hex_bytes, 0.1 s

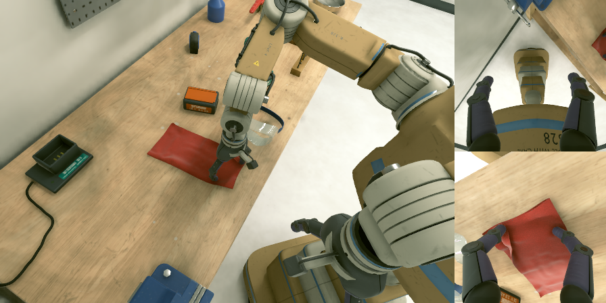R 64 692 413, 1 100 1, -80 1 -60, 82, tips 0 -51 146, 0 47 146. L 173 432 84, 0 100 0, -27 0 96, 126, tips 0 75 146, 0 -74 147. Camera 709, 7 82 56, 100 -9 0

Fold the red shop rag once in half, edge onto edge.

7FD7F280480080080036480080080080080D7FF800800800800800800000800800800800800800
